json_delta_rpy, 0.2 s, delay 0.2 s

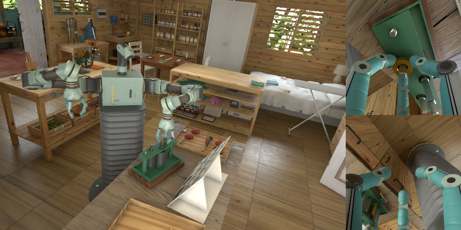R 409 -284 328, 0 0 -100, -96 29 0, 46, tips 0 -31 147, 27 16 147, -27 15 146. L 506 202 181, 0 0 -100, 78 63 0, 27, tips 0 20 146, 19 -11 147, -19 -12 147. Base. Camera 1612 -158 910, -85 30 -43, 28 95 10

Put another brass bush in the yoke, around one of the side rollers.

{"left": {"grip": 0.10, "thumb": {"thumb_x": 0.0, "thumb_y": 12.1, "thumb_z": 5.0}, "index": {"index_x": 18.0, "index_y": -9.0, "index_z": 9.0}, "middle": {"middle_x": -17.1, "middle_y": -9.0, "middle_z": 8.0}}}
